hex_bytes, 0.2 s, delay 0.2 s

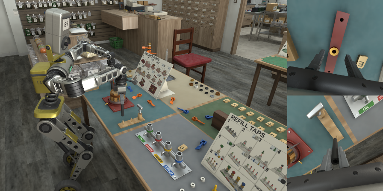R -132 641 1100, 0 100 0, 14 0 -99, 16. L -279 756 1706, 0 100 0, 98 0 21, 56. Base. Camera 817, 0 48 88, 100 0 0

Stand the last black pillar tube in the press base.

80C6A7655800800800E768008008008008008007D7800800800
